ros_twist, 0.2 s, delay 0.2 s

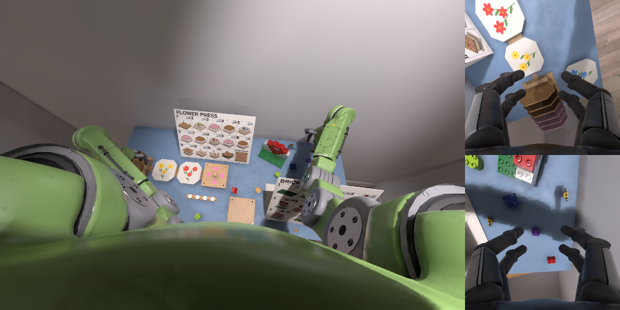R 535 -384 912, -1 0 -100, 100 -8 -1, 58, tips 18 -37 146, 18 37 146, -18 37 146, -18 -36 146. L 291 473 992, -1 0 -100, -89 45 0, 58, tips 19 37 146, 18 -37 147, -18 -37 147, -18 37 146. Base. Camera 93 9 1666, 41 4 -91, 11 -99 0

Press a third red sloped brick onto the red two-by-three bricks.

right_twist: {linear: {x: 0.000, y: 0.000, z: 0.000}, angular: {x: 0.00, y: 0.00, z: 0.00}}
right_gripper: {position: 0.059}
right_thumb: {thumb_x: 0.000, thumb_y: 0.000, thumb_z: 0.000}
right_index: {index_x: 0.000, index_y: 0.000, index_z: 0.000}
right_middle: {middle_x: 0.000, middle_y: 0.000, middle_z: 0.000}
right_ring: {ring_x: 0.000, ring_y: 0.000, ring_z: 0.000}
left_twist: {linear: {x: 0.000, y: 0.000, z: 0.000}, angular: {x: 0.00, y: 0.00, z: 0.00}}
left_gripper: {position: 0.057}
left_thumb: {thumb_x: 0.000, thumb_y: 0.000, thumb_z: 0.000}
left_index: {index_x: 0.000, index_y: 0.000, index_z: 0.000}
left_middle: {middle_x: 0.000, middle_y: 0.000, middle_z: 0.000}
left_ring: {ring_x: 0.000, ring_y: 0.000, ring_z: 0.000}
cmd_vel: {linear: {x: 0.023, y: -0.247}, angular: {z: 0.00}}
